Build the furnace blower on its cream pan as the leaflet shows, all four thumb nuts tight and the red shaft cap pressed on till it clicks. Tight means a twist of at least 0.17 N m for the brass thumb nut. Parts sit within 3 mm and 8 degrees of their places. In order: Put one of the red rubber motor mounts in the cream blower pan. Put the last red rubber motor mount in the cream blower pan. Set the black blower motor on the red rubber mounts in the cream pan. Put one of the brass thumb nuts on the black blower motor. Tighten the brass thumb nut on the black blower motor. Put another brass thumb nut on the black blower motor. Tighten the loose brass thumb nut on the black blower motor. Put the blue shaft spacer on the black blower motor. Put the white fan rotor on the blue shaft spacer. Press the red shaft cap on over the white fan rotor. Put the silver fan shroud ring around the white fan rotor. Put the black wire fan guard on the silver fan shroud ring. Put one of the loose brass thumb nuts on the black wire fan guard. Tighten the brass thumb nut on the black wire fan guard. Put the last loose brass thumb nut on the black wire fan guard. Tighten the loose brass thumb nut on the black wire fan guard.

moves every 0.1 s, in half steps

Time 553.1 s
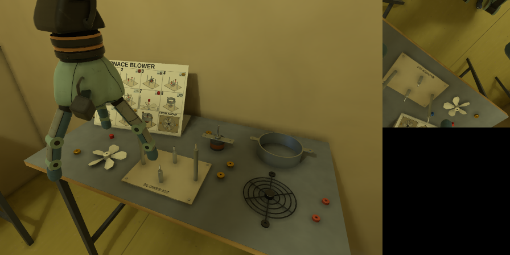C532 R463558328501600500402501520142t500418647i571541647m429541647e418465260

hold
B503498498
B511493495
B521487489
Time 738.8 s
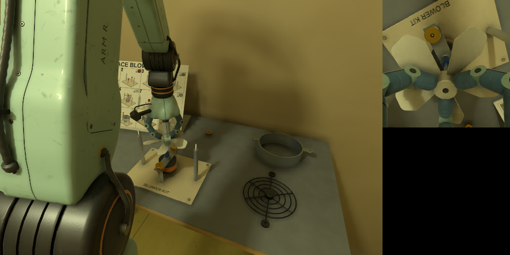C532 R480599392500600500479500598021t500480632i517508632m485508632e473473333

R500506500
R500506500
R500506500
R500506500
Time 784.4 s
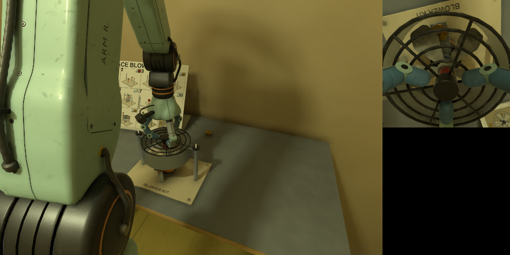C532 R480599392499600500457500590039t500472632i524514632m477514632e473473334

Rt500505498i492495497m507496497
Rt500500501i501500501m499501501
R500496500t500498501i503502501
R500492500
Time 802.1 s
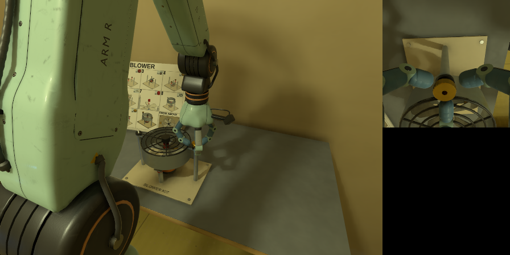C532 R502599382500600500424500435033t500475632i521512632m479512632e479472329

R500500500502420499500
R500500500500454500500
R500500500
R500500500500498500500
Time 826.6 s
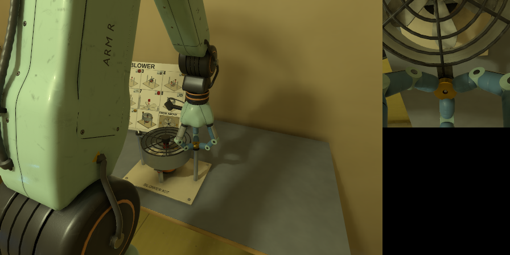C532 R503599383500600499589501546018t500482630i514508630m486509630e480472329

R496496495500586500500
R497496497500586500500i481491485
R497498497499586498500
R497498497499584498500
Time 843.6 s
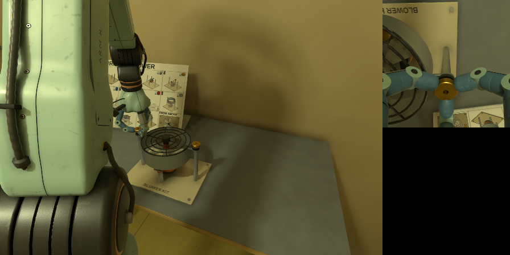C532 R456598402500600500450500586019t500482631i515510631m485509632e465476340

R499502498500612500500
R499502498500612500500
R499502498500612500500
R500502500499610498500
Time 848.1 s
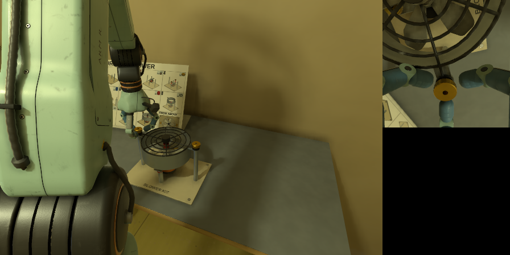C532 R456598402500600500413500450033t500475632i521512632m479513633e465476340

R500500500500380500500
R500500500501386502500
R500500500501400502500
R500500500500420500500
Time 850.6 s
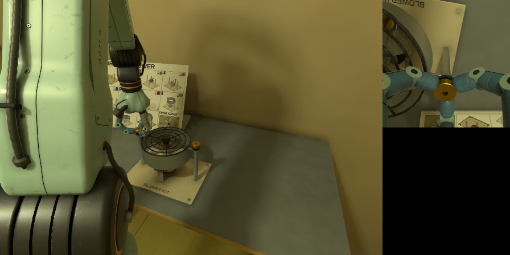C532 R456599402500600500436500577018t500482631i514508631m486509631e465476340

R501498497500620500500i486492489
R501498497500620500500
R500498496500620500500
R500498496500616500500t500510494i486492490m514490489
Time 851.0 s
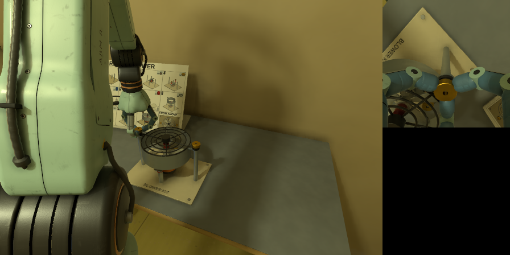C532 R456599402500600500521500598018t500482631i514508631m486509631e465476340

R498498496500616500500
R498498496500618500500
R498498496499618498500
R498498496499620498500
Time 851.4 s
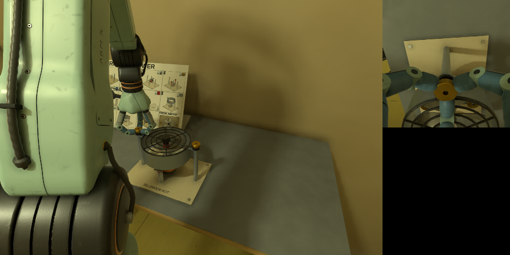C532 R457599402500600500589500545018t500482631i514508631m486509631e465476340

R498498496500618500500
R497498497500618500500i486493490m513491490
R497498499499618498500
R497498499499618498500
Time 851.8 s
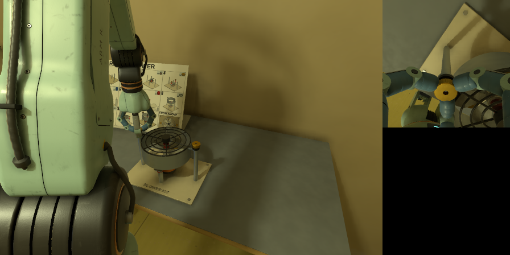C532 R457599402500600500591500459018t500482631i514509631m486509631e465476340

R497498499500616500500
R497498499500602500500
R497498499499580498500
R497498499499546498500
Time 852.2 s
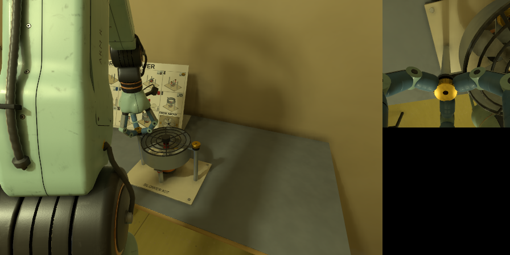C532 R457599402500600500538500407018t500482631i514509631m486509631e465476340

R497498499500514500500
hold
hold
Rt500505497i492496496m507495496
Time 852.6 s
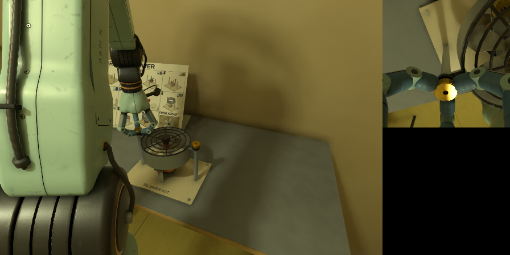C532 R456599402500600501532501405018t500482631i514509631m486509631e465476340

R499498498500494500500t500500499i499500500m501500500
R499498498500466500500t500498500i501501500m498501500
R498498501500434500500t500496500i503502500m497502500
R498500501500408500500t500495500i505503499m494503499
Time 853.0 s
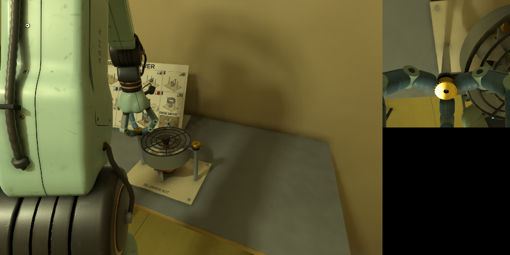C532 R456598402500600500562500421025t500478631i517511632m484511632e465476340

R500500500501388502500t500495501i506502500m494503500
R500500500501382502500t500497501m495501501
R500500500500382500500t500499501
R500500500500382500500i500500501m499500501
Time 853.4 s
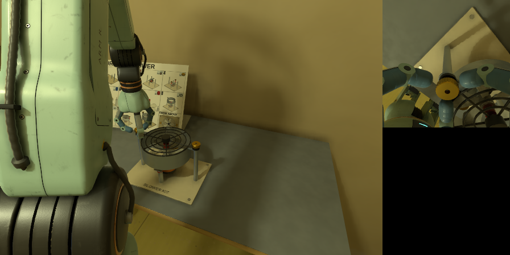C532 R456598402500600500600500498034t500475633i522512632m478512632e465476340

R500500500501382502500
R500500500501382502500
R502500499501382502500
R500500500500384500500
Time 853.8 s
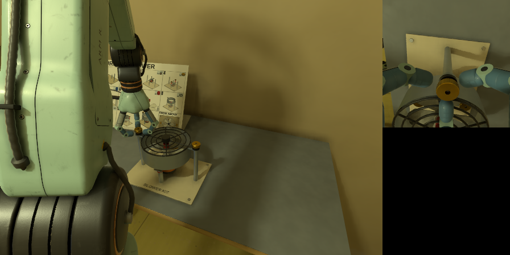C532 R456598402499600500564500577034t500475633i521512633m478513633e465476340

R500500500500382500500
R500500500501382502500
R501500502501380502500
R501500502500384500500
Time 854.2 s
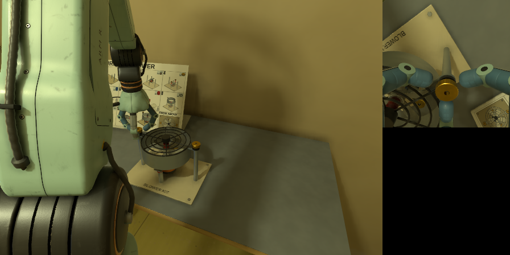C532 R456598402500600500480500598034t500475633i521512633m478513633e465476340

R500500500500382500500
R500500500500384500500
R500500500500382500500
R500500500501380502500
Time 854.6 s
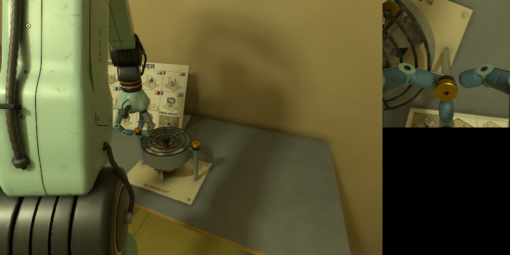C532 R456598402500600500411500546034t500475633i521512633m478513633e465476340

R500500500501380502500
R500500500500384500500
R500500500500382500500
R500500500500382500500
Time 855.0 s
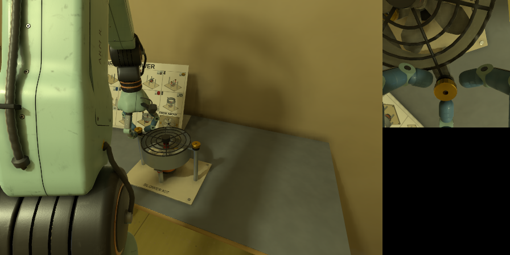C532 R456598402501600500409500459034t500475633i521512633m478513633e465476340

R500500500501382502500
R499500498501382502500
R500500500501386502500
R500500500500398500500
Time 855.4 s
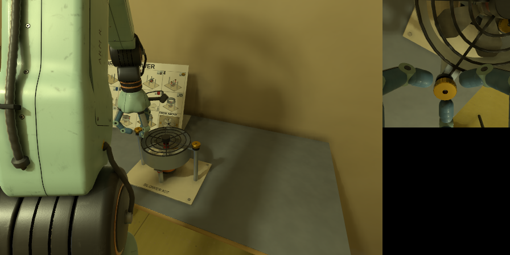C532 R456598402500600500472500404034t500475633i521512633m478513633e465476340

R500500500500420500500
R500500500500454500500
R500500500
hold
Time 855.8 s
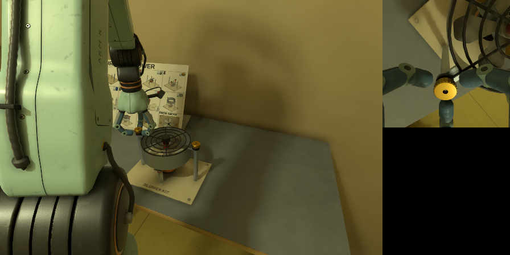C532 R456598402501600500500500400034t500475633i521512633m478513633e465476340

hold
Rt500505500i495497500m504497500
hold
Rt500505500m504497500
R500500500500506500500t500504500i495497500m505498500
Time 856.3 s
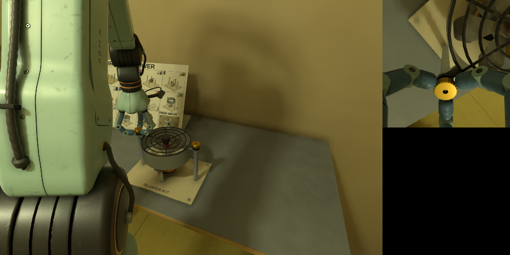C532 R456598402501600500500500400024t500480633i517510633m482510633e465476340

R500500500500532500500t500498500m505498500
R500500500500564500500t500503497i493496495m507496496
R500500500500592500500t500508494i488494490m511493491
R498500501500610500500t500512493i484492487m514491488
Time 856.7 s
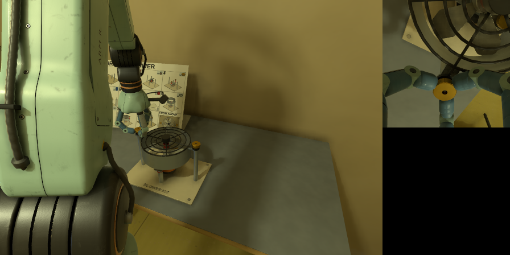C532 R456599402500600500448500414019t500481631i515507632m486509632e465476340

R500500500499618498500t500511493m515491487
R500498500499618498500t500512493i483491487m516490487
R500498500499618498500t500512492i482491486m517489486
R500498500499618498500i483491487m516490487
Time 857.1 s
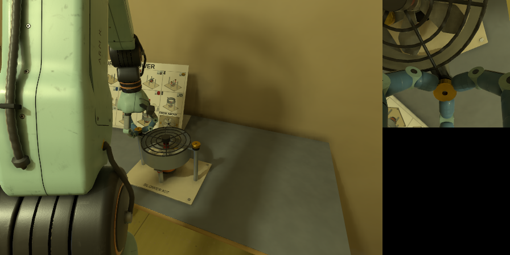C532 R456599402501600500401501487018t500482631i514507631m486509631e465476340

R500498500500618500500t500511493
R502496499500618500500i484492488m516490488
R502496499499618498500
R501498497499616498500t500510493m515490488
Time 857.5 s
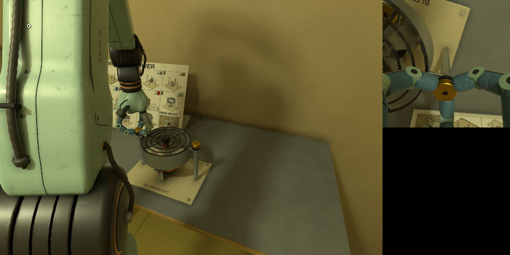C532 R456599402501600499428501569018t500482631i514508631m486509631e465476340

R501498497500618500500t500510494i485492489m514491489
R501498497500618500500t500509494
R501498497500618500500i486493489
R501496497500618500500
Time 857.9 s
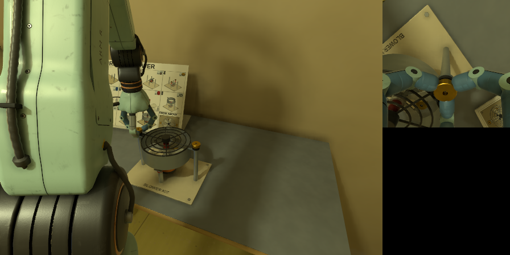C532 R456599402500600500509500600018t500482631i514508631m486509631e465476340

R500496496500618500500
R500498496499618498500
R498498496499618498500
R498496496500616500500
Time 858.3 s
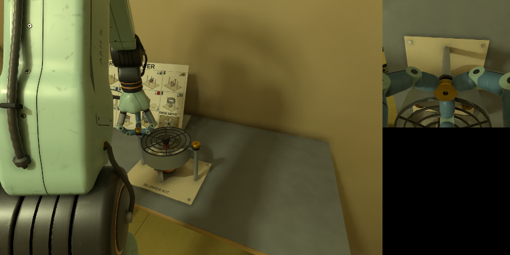C532 R457599402500600500583500556018t500482631i514508631m486510631e465476340

R498496496500618500500
R498498496500620500500
R498498496499618498500
R498496496499618498500
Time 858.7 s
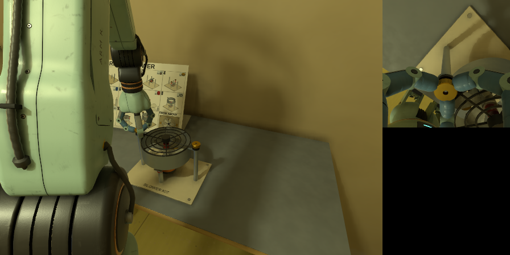C532 R457599402500600500595500470018t500482631i515508631m486509631e465476340

R497496499499620498500
R497496499499614498500
R497496499500600500500
R497498499500580500500
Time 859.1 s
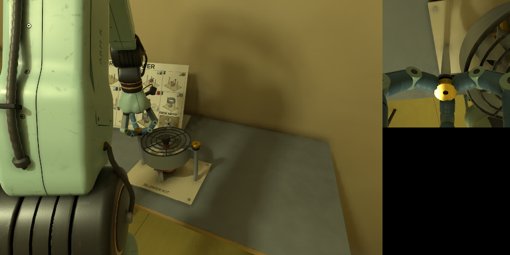C532 R457599402500600500545500411018t500482631i515508631m486509631e465476340

R497496499500546500500
R497496499499516498500
hold
hold
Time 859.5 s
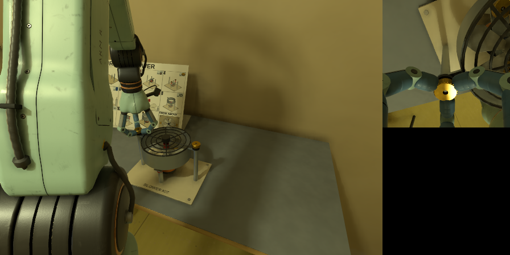C532 R457599402500600500532500405018t500482631i515508631m486509631e465476340

Rt500507496i488495492m510493492
R498496501502494499500t500502499i495498498m504497498
R498496501503466501500t500499500i501500500m499500500
R497498499501434502500t500497500i502501500m498501500
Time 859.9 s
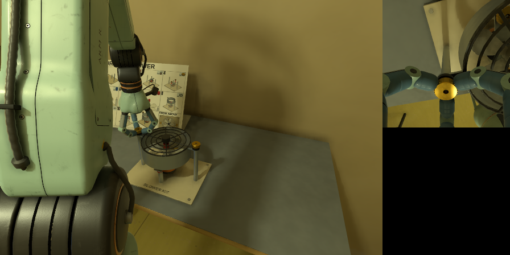C532 R456598402500600501548501412021t500480632i516509633m485510632e465476340

R499498498500406500500t500495500i504502499m496503499
R500500500500390500500t500494501i505503500m494504500
R500500500500382500500t500496501i505503500m495502501
R500500500500382500500
